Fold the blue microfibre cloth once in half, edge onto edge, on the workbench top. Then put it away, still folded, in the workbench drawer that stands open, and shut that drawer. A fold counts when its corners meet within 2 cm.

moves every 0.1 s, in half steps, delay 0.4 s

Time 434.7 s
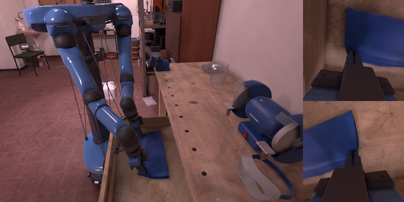C531 R490681385526597499492501400014e426616447 L484681448526597501509499400016e459626526

R503498478 L497500524
R501494480498500500505 L497496522500500500505
R501478490 L499478512
R500458500500500500519 L500460500500500500519
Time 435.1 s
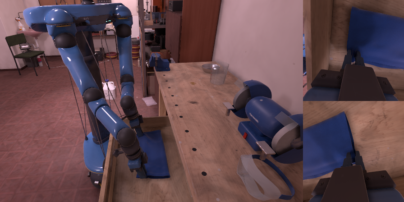C531 R491681381525597498493500400019e427612445 L483681452526597502509499400019e458628529

R500450508 L500450492
R497454514 L501452488
R497472512 L500470492
R500490504 L500490496
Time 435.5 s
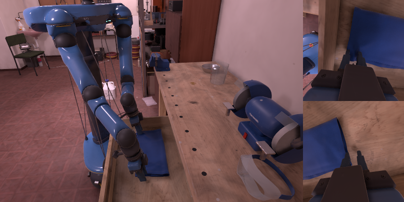C531 R491678378525597498492500400030e428607441 L483678455525597502509499400030e458631533

hold
hold
R496484504500500496497 L500488500500506496500
R488462509499500490490 L500474500500516492500
